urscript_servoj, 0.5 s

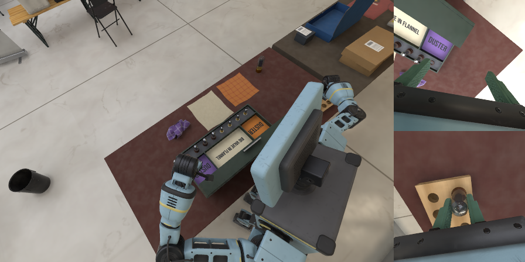R joints 134 125 -119 62 -104 79 -128, 22 -809 861, 0 -1 -100, 94 -34 0, 29. L joints 109 37 -65 110 105 -115 77, 397 170 1201, 0 0 -100, 0 100 0, 110. Torso joints 492. Base. Camera 219 275 2036, 31 -33 -89, -84 -54 -9
servoj([2.3407, 2.1868, -2.0802, 1.0833, -1.8100, 1.3748, -2.2277]) # right
rq_move(188) # right
servoj([1.9038, 0.6483, -1.1291, 1.9124, 1.8252, -2.0072, 1.3392]) # left
rq_move(0) # left
set_torso([0.492])
set_base([0.000, 0.000, 0.0000])

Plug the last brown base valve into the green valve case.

servoj([2.2339, 2.1910, -1.9513, 1.1589, -1.7847, 1.4447, -2.1969]) # right
rq_move(199) # right
set_base([0.000, 0.000, 0.0001])
